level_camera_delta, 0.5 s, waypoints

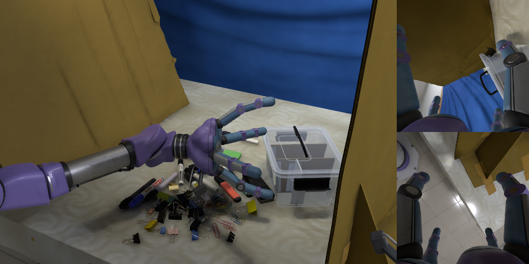R 306 565 376, 8 95 31, 98 -2 -20, 195, tips 0 -110 179, 109 0 179, 0 109 179, -109 0 179. L 154 525 835, 98 -7 -17, 2 97 -23, 195, tips 0 110 179, 146 0 158, 0 -110 179, -146 0 158. Camera 708, 0 50 87, 100 0 0

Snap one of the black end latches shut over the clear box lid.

R500500500 L497514500509495485499i500500500m500500500r500500500
